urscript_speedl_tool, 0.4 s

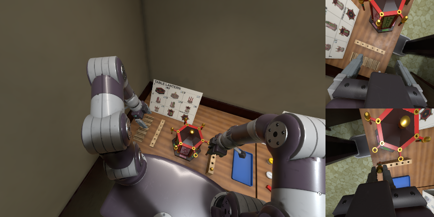R 257 693 223, -15 99 6, 39 0 92, 20. L -97 686 409, 35 93 -7, -19 0 -98, 94. Base. Camera 1817, 0 81 58, 100 0 0

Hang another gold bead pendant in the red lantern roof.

speedl(in_tool([0.098, -0.029, 0.056, 0.00, 0.00, 0.00]), a=5) # right
rq_move(255) # right
speedl(in_tool([-0.002, -0.001, 0.000, 0.00, 0.00, 0.00]), a=5) # left
rq_move(0) # left
set_base([0.000, 0.000, 0.000])
